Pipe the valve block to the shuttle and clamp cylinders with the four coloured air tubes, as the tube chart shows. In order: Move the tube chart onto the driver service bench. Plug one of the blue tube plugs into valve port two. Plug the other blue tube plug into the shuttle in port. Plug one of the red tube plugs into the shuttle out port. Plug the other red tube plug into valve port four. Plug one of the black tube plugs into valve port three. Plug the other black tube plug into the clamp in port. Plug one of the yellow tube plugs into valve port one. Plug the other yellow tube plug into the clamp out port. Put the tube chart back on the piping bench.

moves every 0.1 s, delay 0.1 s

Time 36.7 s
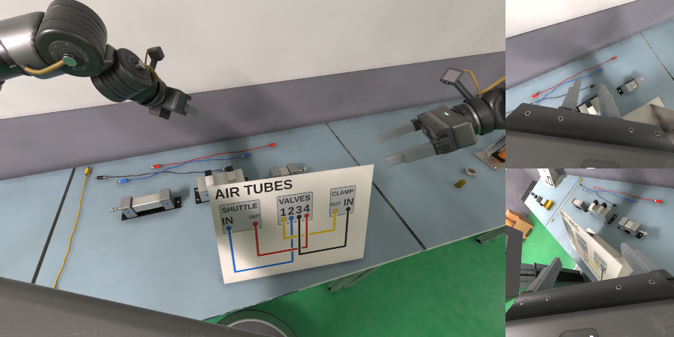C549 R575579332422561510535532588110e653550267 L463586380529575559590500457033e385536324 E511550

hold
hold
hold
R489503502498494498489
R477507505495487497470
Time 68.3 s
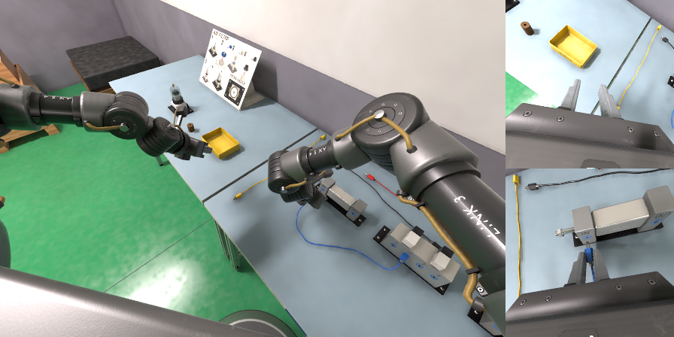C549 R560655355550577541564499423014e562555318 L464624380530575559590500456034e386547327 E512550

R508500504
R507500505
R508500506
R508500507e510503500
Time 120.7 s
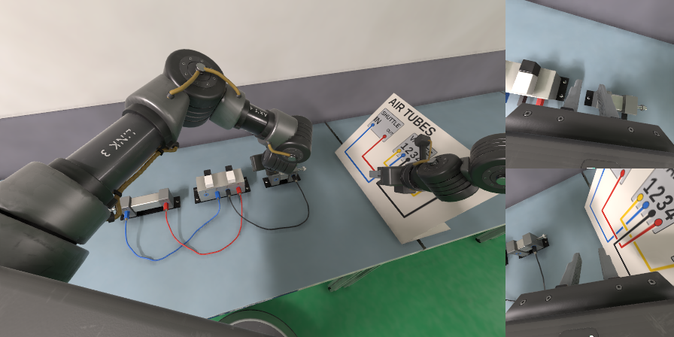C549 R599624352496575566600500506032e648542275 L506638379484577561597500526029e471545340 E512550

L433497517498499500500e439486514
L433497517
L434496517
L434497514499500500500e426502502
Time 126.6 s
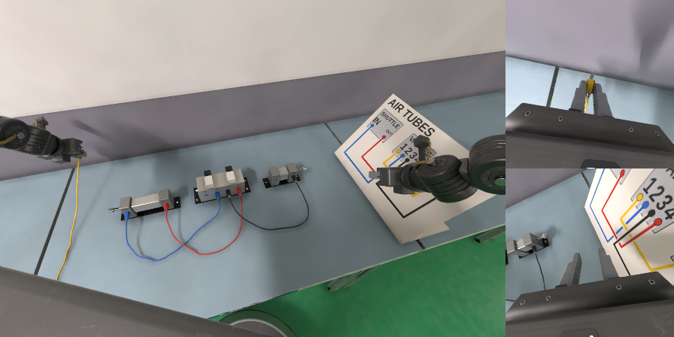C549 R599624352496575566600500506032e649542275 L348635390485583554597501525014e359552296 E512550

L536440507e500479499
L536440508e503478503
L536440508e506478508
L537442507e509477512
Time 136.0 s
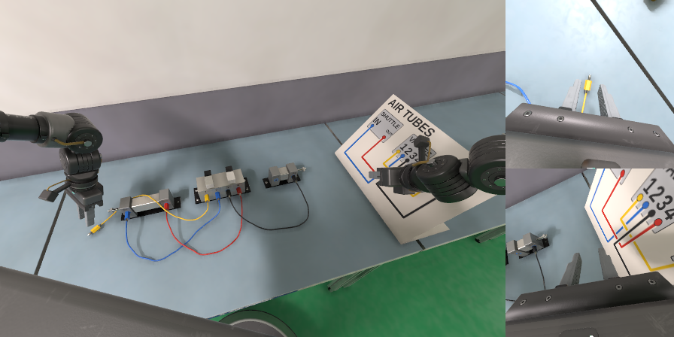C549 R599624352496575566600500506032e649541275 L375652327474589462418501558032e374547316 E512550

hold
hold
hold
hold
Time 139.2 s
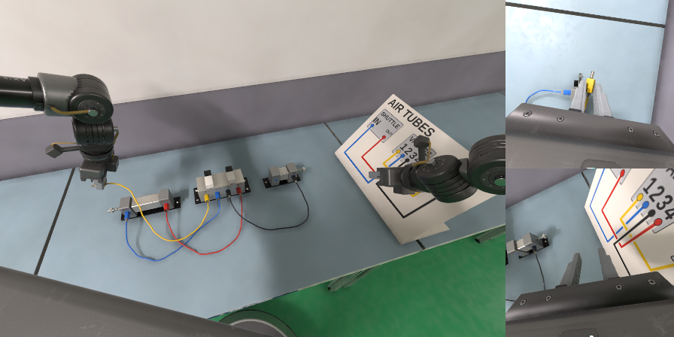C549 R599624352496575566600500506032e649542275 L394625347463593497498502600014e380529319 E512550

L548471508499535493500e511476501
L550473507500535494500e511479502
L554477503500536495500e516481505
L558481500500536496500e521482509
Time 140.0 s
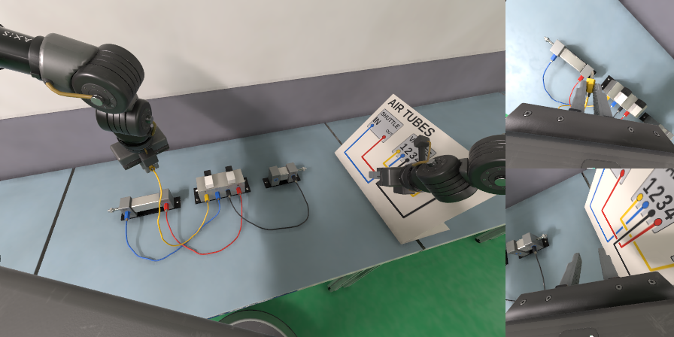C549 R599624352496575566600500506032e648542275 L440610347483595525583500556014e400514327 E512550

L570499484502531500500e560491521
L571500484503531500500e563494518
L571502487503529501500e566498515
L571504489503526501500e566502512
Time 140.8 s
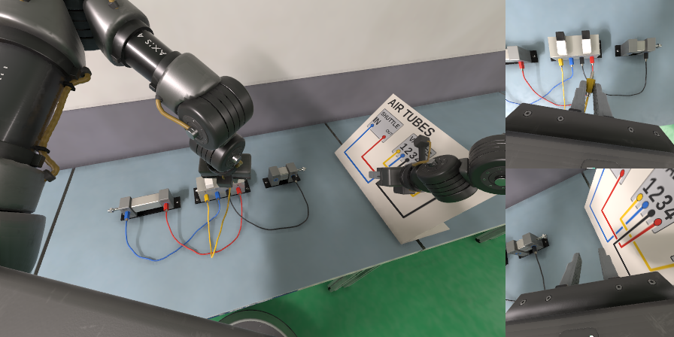C549 R599624352496575566600500506032e648542275 L497614339502593538600501493014e452515337 E512550

L567517510503504499500
L567518512504502499500e556520492
L566518512504502499500e555521488
L564519513504500499500e553523485
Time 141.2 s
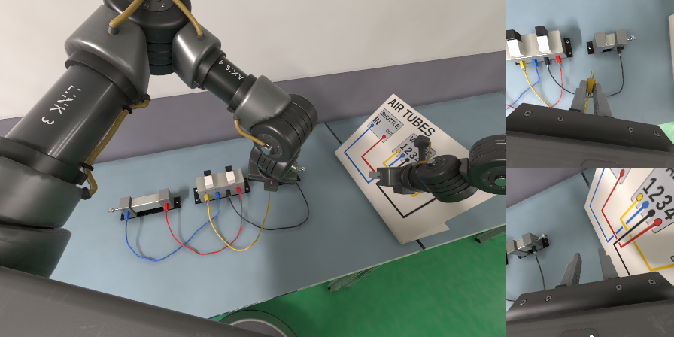C549 R599624352496575566600500506032e648542275 L523621343504591541599501488014e475523334 E512550

L554527517503496499500e546533487
L537535522503490499500e535542491
L505542524503484499500
L478544524502480499500
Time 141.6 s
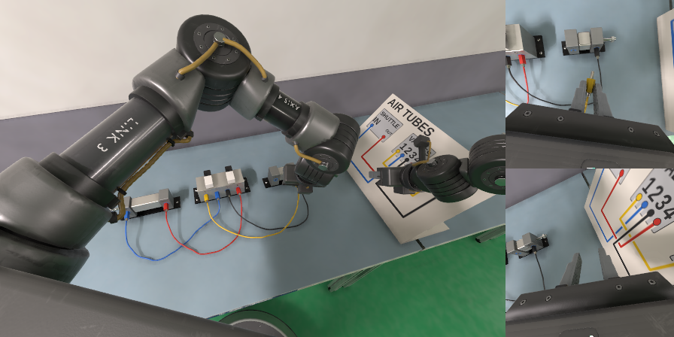C549 R599624352496575566600500506032e648542275 L539634350500590544600501499014e490538330 E512550

L469542521501481499500
L476538517500485500500
L487533513500489500500
L494529512501492500500
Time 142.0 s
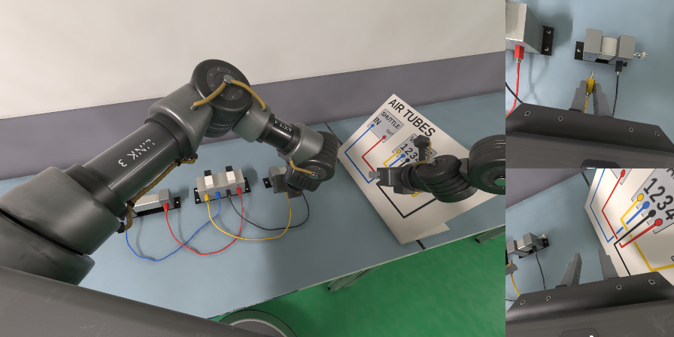C549 R599624352496575566600500506032e649542275 L530650357491590543598500521014e489552332 E512550

L497520512501495500500
L496511513500497500500
L496504509
hold
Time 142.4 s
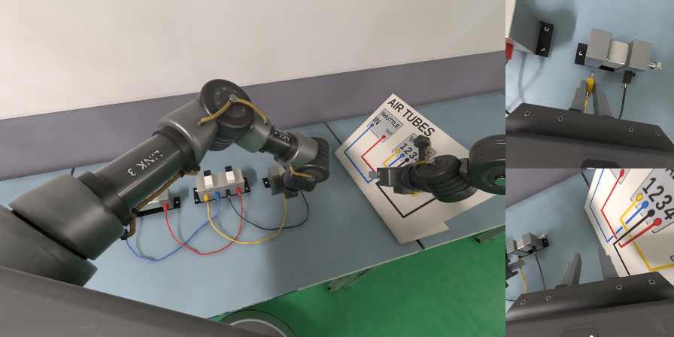C549 R599624352496575566600500506032e648542275 L528656362488589543597500526014e489557331 E512550

hold
hold
L500499500
hold
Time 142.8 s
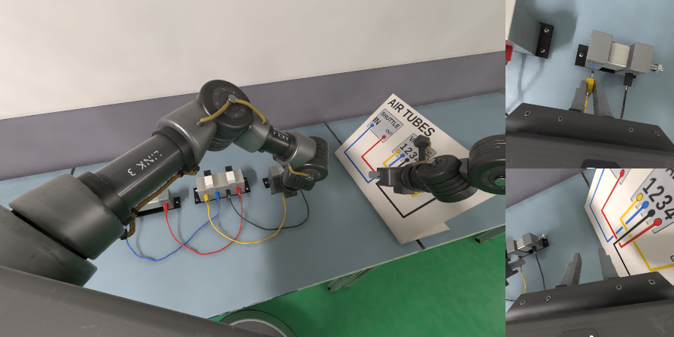C549 R599624352496575566600500506032e648542275 L528656362488589543597500526014e488557332 E512550

hold
hold
hold
L499500504501500500500
L498500508
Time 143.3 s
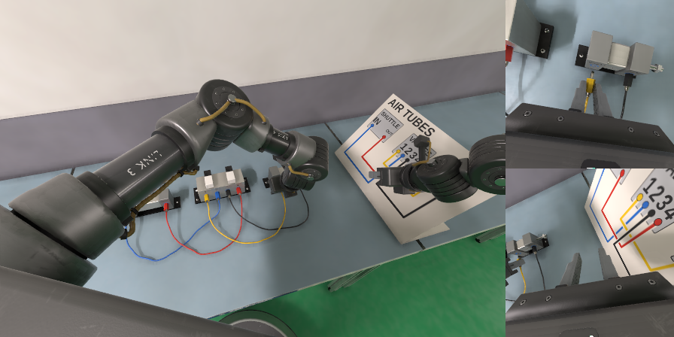C549 R599624352496575566600500506032e648542275 L528656362488589543597500526014e488557332 E512550

L497500510501499500500e495504502
L497500509e496508502
L497500509e493507503
L497500510e493506503
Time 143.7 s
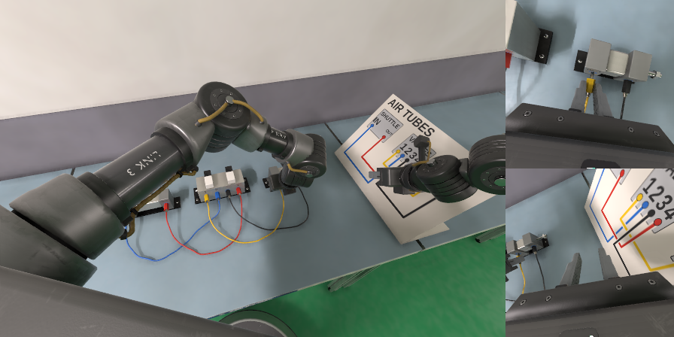C549 R599624352496575566600500506032e648542275 L528656365488589544596500527014e487559332 E512550

L496500513
L496500513
L496500513
L497500511
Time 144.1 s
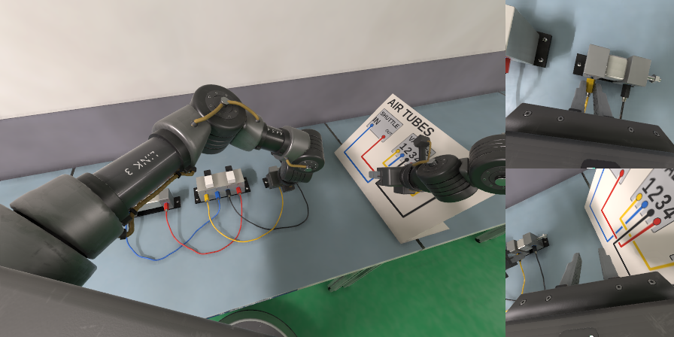C549 R599623353496575566600500506032e648542275 L527656368488590543596500527014e485560334 E512550

L498500505
L499500502
L500500499
L501500496
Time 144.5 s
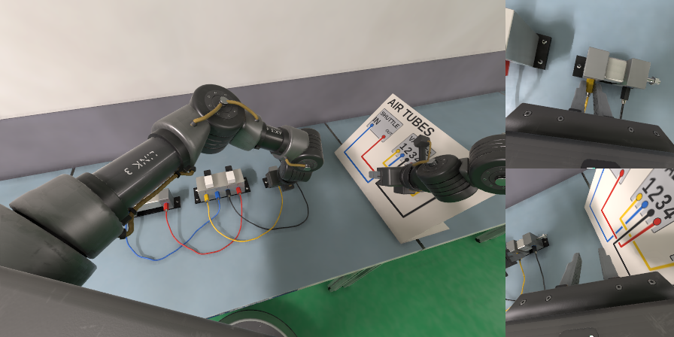C549 R599624352496575566600500506032e648541275 L527656368488589544596500527014e485560333 E512550

hold
hold
hold
L500499497499500500512
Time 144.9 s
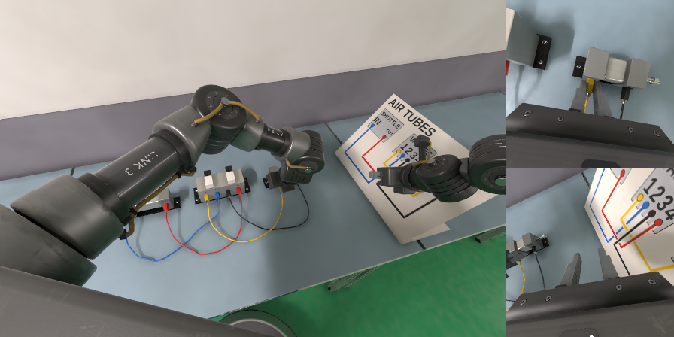C549 R599624352496575566600500506032e648541274 L527656368488589545596500527014e486560333 E512550

hold
L500500498
hold
hold
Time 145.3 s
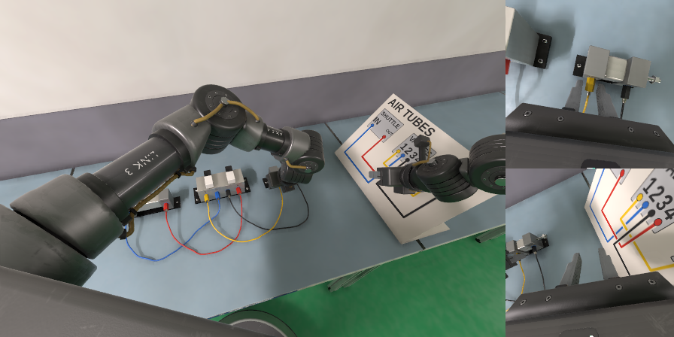C549 R599624352496575566600500506032e648541275 L527656367488589544596500527026e486560333 E512550

hold
hold
hold
L500499499
hold
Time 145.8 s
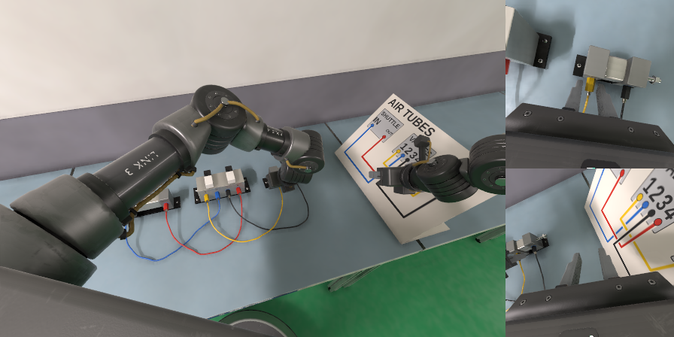C549 R599624352496575566600500506032e648541275 L527656367488589544596500527026e486560333 E512550

hold
hold
R506489501500499502503 L501487497
R514477503499498504505 L501473495500501500503
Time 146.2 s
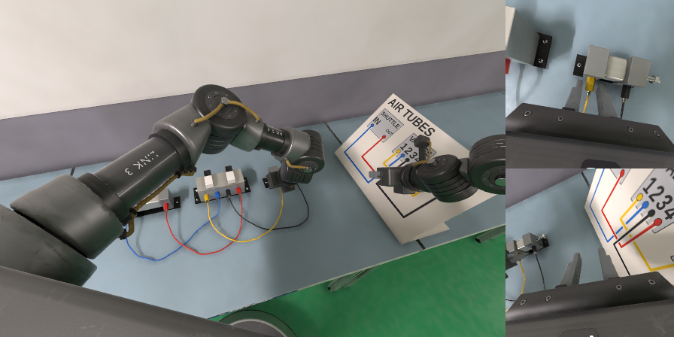C549 R599623352495575566600501506032e649541273 L527654367488589544596500527026e486559333 E512550

R523463504498498506500 L498461498501504500500
R529456505498497507503 L492460506503508500500
R536451508498496509500 L482464525505517499500
R541453509497495510503 L472471539507525499500
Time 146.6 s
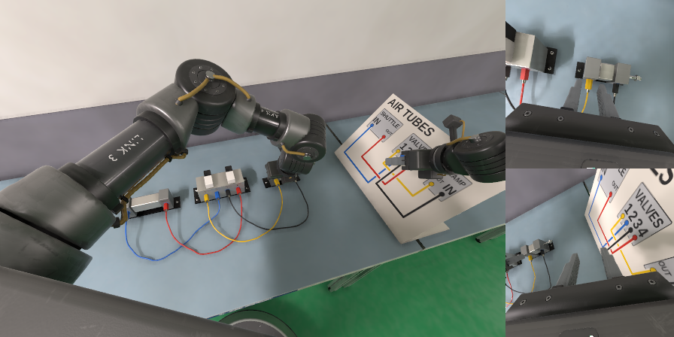C549 R610606355485576563599511510040e654535262 L524639370494587548599499515029e477547338 E512550

R545456510496495511500e507487477 L459476541509531499500e423470520
R547460511496495512500e503488487 L451478531510533498503e409472515
R551464511497495513500e499489497 L444479512509532498500
R552469510497494514505e495492509 L442481494508528498500e390493497
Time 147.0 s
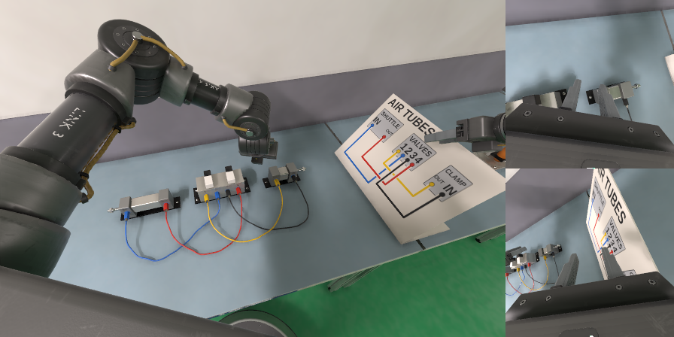C549 R630590359468575558595528516043e656531255 L507630382518580556596498472032e444536343 E512550

R554481510496494514500 L448484485507523498500e399503489
R553495511496494514500 L455488486506519498500
R543510513497495512500 L467492490504515499500
R531519515498496509500 L476494493502511499500e452507484
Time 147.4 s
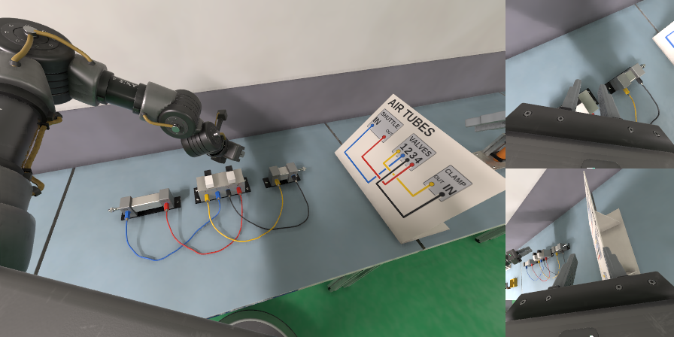C549 R650586363450570551586546522048e651531269 L488625377535575556585500447032e410537338 E512550

R514522513498498505500 L488496495501506499500e472508490
R501519511
R495510507
R497504503
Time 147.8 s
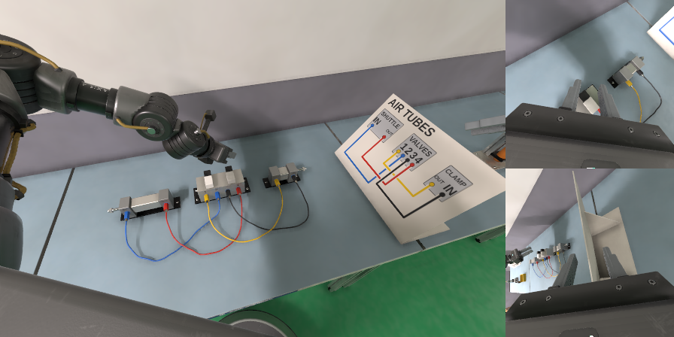C549 R653593367446568549584550523048e645537279 L485624375539574554582500442032e403539335 E512550

R500500500 L500500500
hold
hold
hold
R492505503500500500494
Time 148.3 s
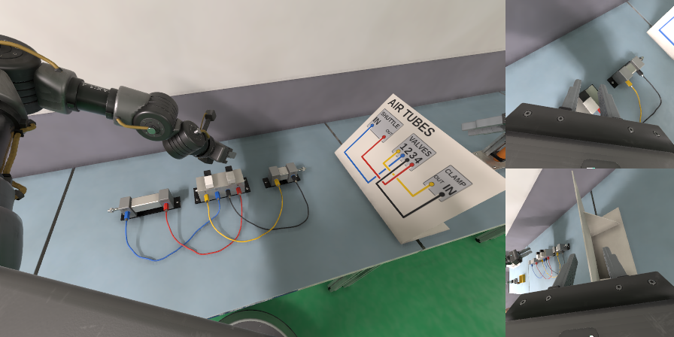C549 R653594368446568549584550523048e645537278 L485624375539574554582500442032e403539335 E512550

R484511506500500500485
R480517510
R481518512500501500484
R482519513
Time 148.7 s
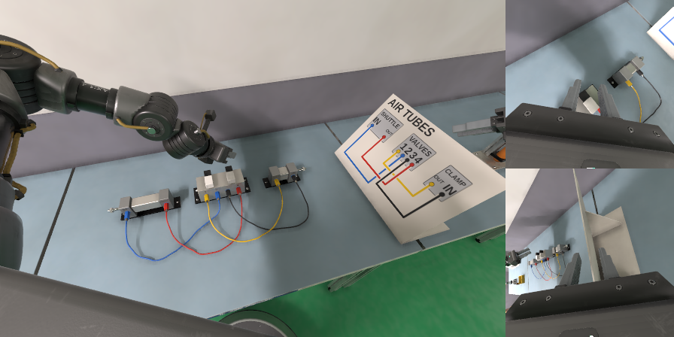C549 R647598371446568549584550522026e645540279 L485624375539574554582500442032e403539336 E512550

R484519513500500500494
R487516511
R490512509
R494506505
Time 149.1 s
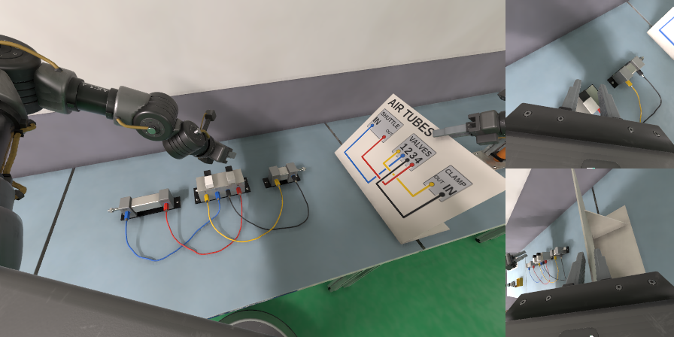C549 R641605375446568549584550522018e643545283 L485624375539574554582500442032e403539335 E512550

hold
hold
R501500499500500500482
hold
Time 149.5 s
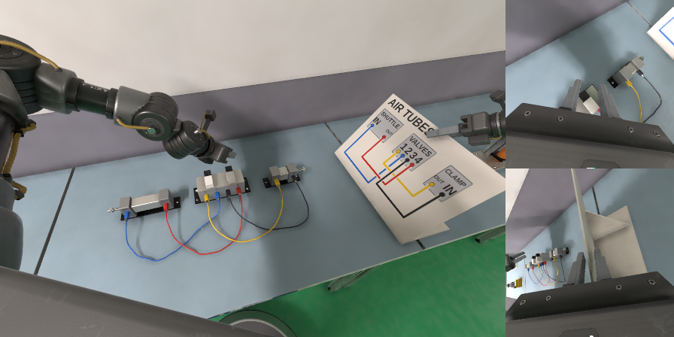C549 R640606376446568549584550522018e643545283 L485624375539574554582500442032e403539336 E512550

R500500500
hold
hold
hold
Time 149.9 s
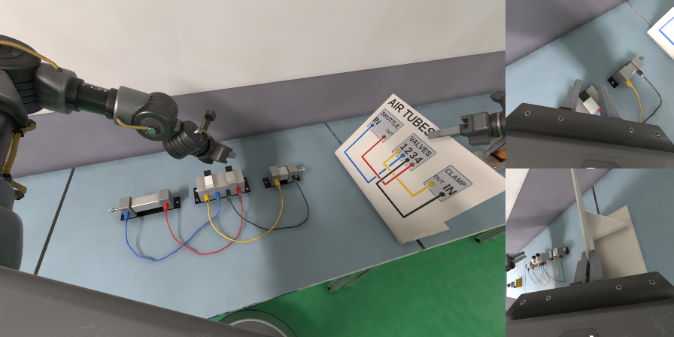C549 R640606376446568549584550522003e642545283 L485624375539574554582500442032e403539336 E512550

R499487500
R499475500
R499464500
R498462498501500501500
R494461497501498501500
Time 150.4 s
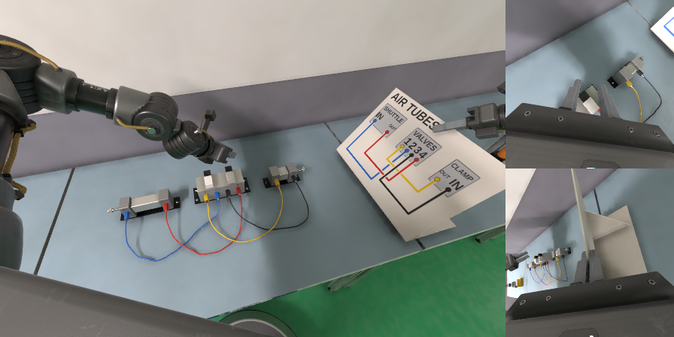C549 R640597376446569549584550522003e642538282 L485624375539574554582500442032e403539335 E512550

R488465494501496501500
R477469490500492501500
R466474485500488501500
R455482480500484501500
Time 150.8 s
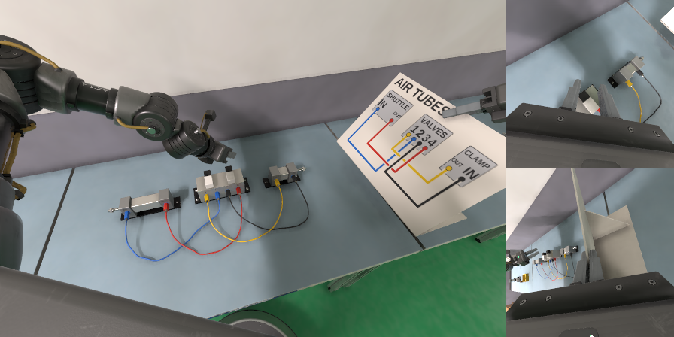C549 R633584373443569545582550529003e642529279 L485624375539574554582500442032e402539335 E512550

R447490476501481501500
R444495474500480501500
R444496473500479501500
R443497473499479501500
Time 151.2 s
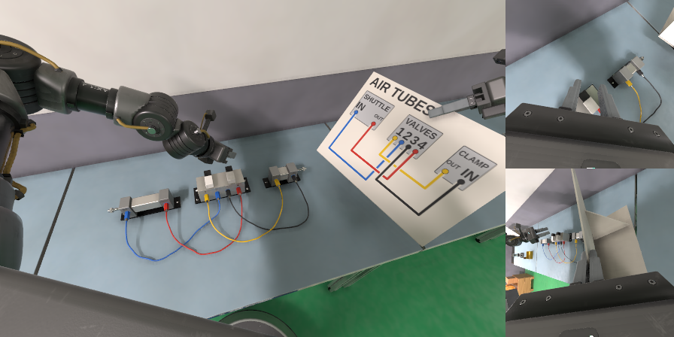C549 R613580364433568529572550548003e643525277 L485624375539574554582500442032e403539336 E512550

R443497473500479501500
R443498473500479500500
R445498473500479500500
R445498473499479501500
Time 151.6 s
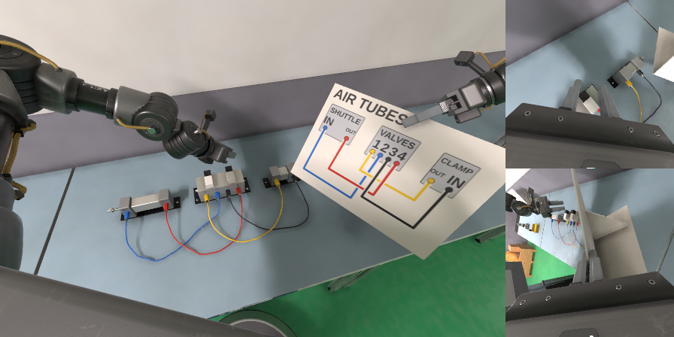C549 R591580353428569509555549567003e641523279 L485624375539574554582500442032e403539335 E512550

R445499474499479501500
R446500474500480501500
R445500473500479500500e480491518
R446500473499480500500e477491520
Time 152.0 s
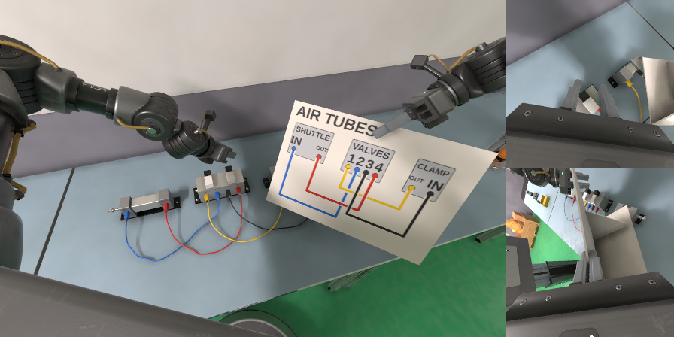C549 R569580343428568488534549580003e634520285 L485624375539574554582500442032e403539335 E512550

R447501473499480500500e473492522
R447501474500480500500
R448502474500479500500
R449502475499480500500
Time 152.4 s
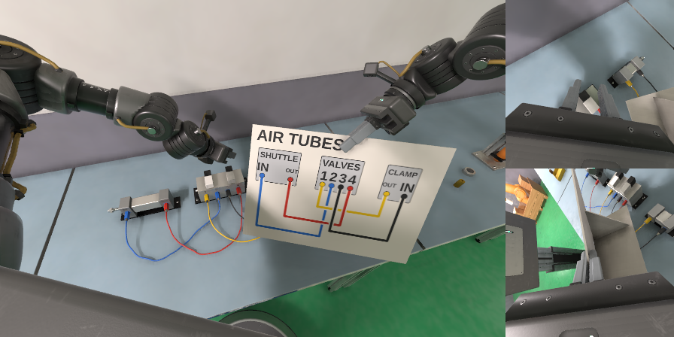C549 R548580333435569469510549586003e623517294 L485624375539574554582500442032e403539335 E512550

R451505476499481501500
R461512481500485501500
R473521486500489500500
R486528492499495500500
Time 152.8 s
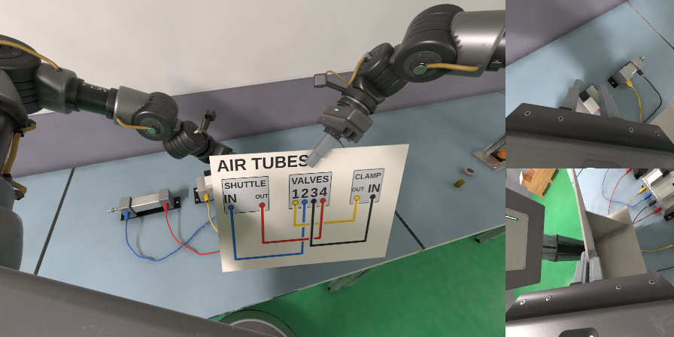C549 R530584324444568454489549586003e610518303 L485624375539574554582500442032e403539335 E512550

R494531496499498500500
R499532499499499500500
R500531500
R500527500
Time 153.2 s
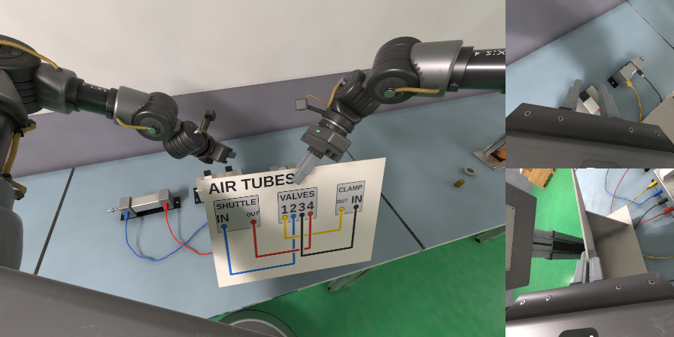C549 R527597323446568451485550586003e607525307 L485624375539574554582500442032e402539335 E512550

R500520499
R501513499
R501508499
R500504500
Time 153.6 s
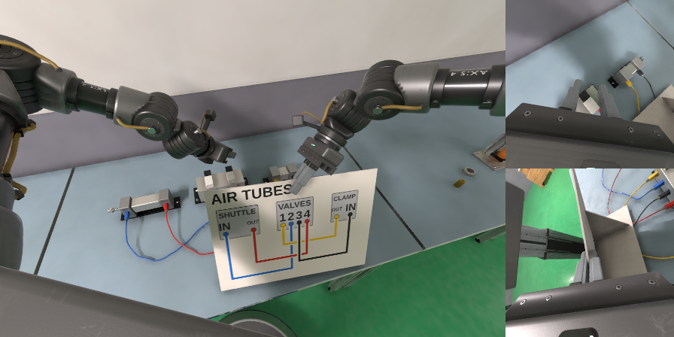C549 R527604323446568451485549586003e607529308 L485624375539574554582500442032e403539335 E512550

hold
hold
hold
R500502499500500500527
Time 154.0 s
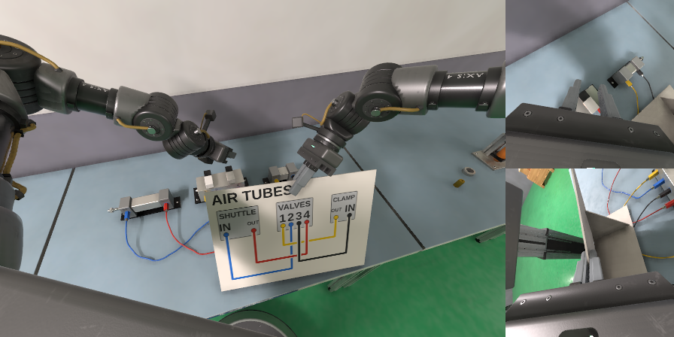C549 R527605323446568451485550585003e606529308 L485624375539574554582500442032e403539336 E512550

hold
hold
hold
hold
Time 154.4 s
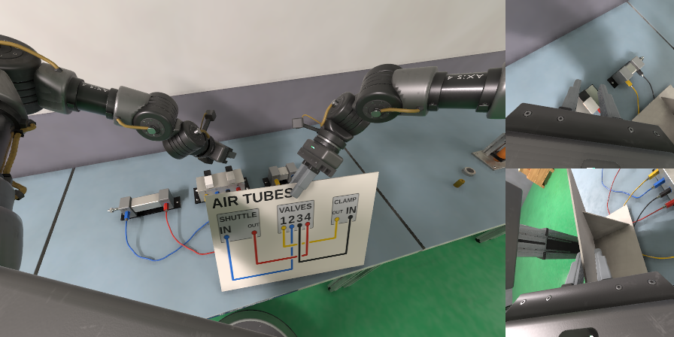C549 R527605323446568451485550585030e607530308 L485624375539574554582500442032e403539335 E512550

hold
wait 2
R507490507500500500504
R515481514500500500510
R522472520
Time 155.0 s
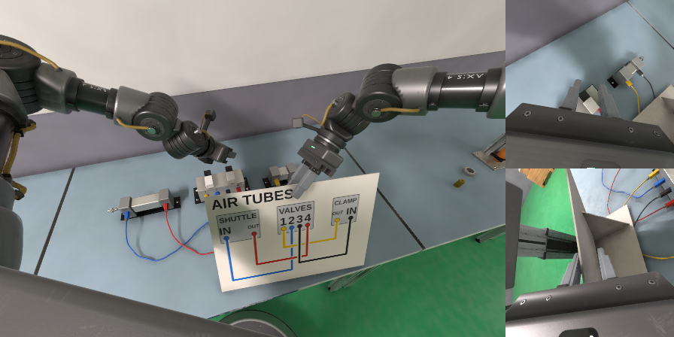C549 R529603324446568451485550585030e607527307 L485624375539574554582500442032e403539335 E512550

R526468522500500500520
R529463526
R530461528500500499511
R529463526
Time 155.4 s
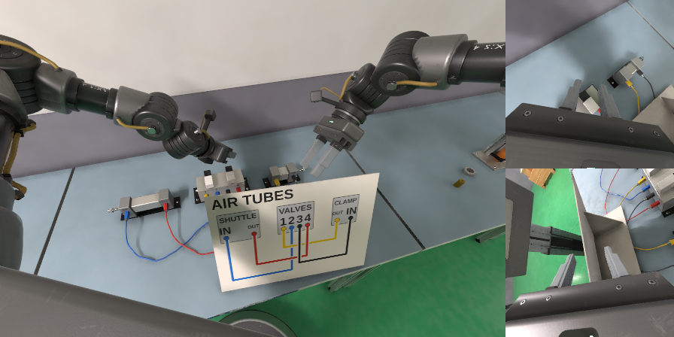C549 R540590334445568451486550586061e605517305 L485624375539574554582500442032e403539336 E512550

R525467523500500500505
R520475518
R514482513
R508491507
